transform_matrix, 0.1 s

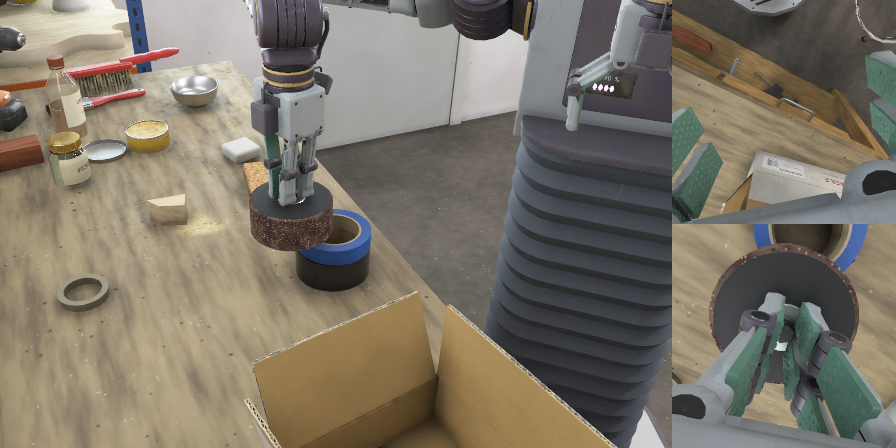R 421 -429 176, 1 -1 -100, 50 87 0, 12. L 351 -26 300, 0 0 -100, 0 100 0, 112. Camera 1133 -98 645, -77 -29 -56, -36 93 1
right matrix: -0.867 0.499 0.007 0.421 0.499 0.867 -0.007 -0.429 -0.009 -0.003 -1.000 0.176; gripper: 0.012
left matrix: -1.000 -0.002 -0.003 0.351 -0.002 1.000 0.001 -0.026 0.003 0.001 -1.000 0.300; gripper: 0.112

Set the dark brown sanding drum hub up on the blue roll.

right matrix: -0.867 0.499 0.000 0.376 0.499 0.867 0.000 -0.401 0.000 0.000 -1.000 0.174; gripper: 0.000
left matrix: -1.000 -0.002 -0.001 0.351 -0.002 1.000 0.000 -0.026 0.001 0.000 -1.000 0.300
